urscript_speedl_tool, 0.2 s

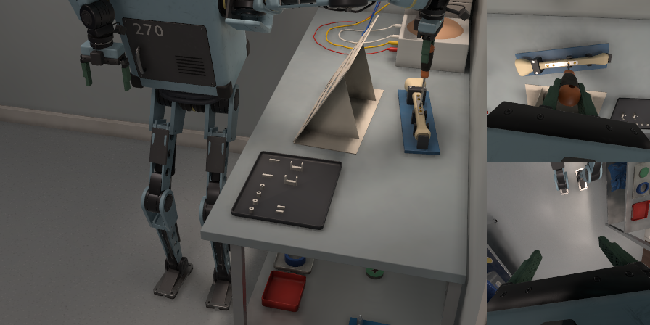R -408 857 1710, 0 100 0, 96 0 -29, 110. L 510 823 1775, 0 100 1, -46 1 -89, 31. Base. Camera 1060, -1 55 83, 100 2 0

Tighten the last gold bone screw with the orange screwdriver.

speedl(in_tool([0.000, 0.000, 0.000, 0.00, 0.00, 0.00]), a=5) # right
rq_move(0) # right
speedl(in_tool([0.000, -0.007, 0.001, 0.01, 0.00, 2.11]), a=5) # left
rq_move(205) # left
set_base([0.000, 0.000, 0.00])
